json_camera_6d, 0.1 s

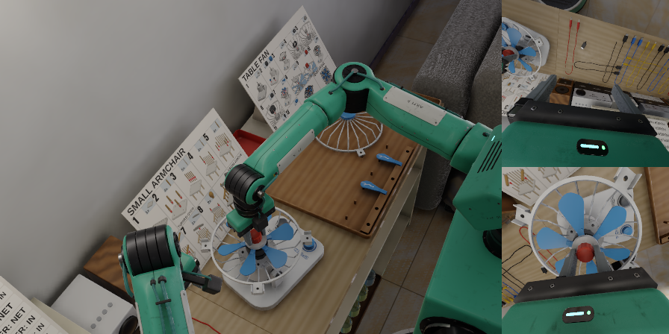R 10 170 1317, 11 64 76, 77 -54 35, 33. L -130 261 969, 11 64 76, -47 71 -52, 110. Base. Camera 1322, -10 -64 -76
{"right": {"position": [0.010, 0.170, 1.317], "rotation": [-0.635, -0.547, 0.546, 0.765, -0.543, 0.347], "gripper": 0.033}, "left": {"position": [-0.130, 0.261, 0.969], "rotation": [0.875, 0.306, -0.376, -0.473, 0.708, -0.524], "gripper": 0.110}, "base": [0.000, 0.000, 0.000]}

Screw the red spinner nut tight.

{"right": {"position": [0.010, 0.169, 1.318], "rotation": [-0.570, -0.589, 0.573, 0.815, -0.497, 0.300], "gripper": 0.000}, "left": {"position": [-0.130, 0.261, 0.969], "rotation": [0.875, 0.307, -0.376, -0.473, 0.708, -0.525], "gripper": 0.110}, "base": [0.000, 0.000, 0.000]}
